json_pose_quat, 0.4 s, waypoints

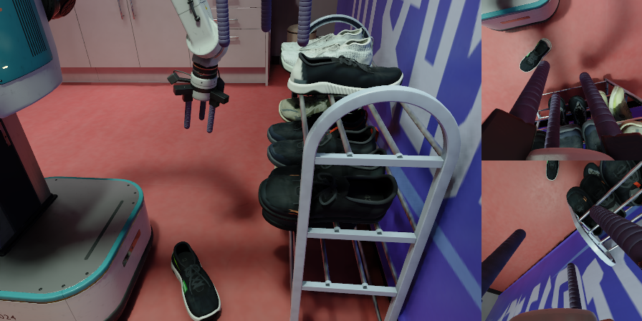R 665 -146 842, 0 0 -100, 0 100 0, 116. L 466 158 533, -21 11 -97, -2 99 12, 58. Camera 689 -682 955, -11 83 -54, 99 11 -3
{"right": {"position": [0.665, -0.146, 0.842], "rotation": [0.000, 0.000, -1.000, 0.000], "gripper": 0.116}, "left": {"position": [0.466, 0.158, 0.533], "rotation": [0.104, 0.017, -0.993, -0.057], "gripper": 0.058}}

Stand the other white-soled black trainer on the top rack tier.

{"right": {"position": [0.648, -0.183, 0.846]}, "left": {"position": [0.426, 0.130, 0.387], "rotation": [0.107, -0.092, -0.987, -0.073]}}
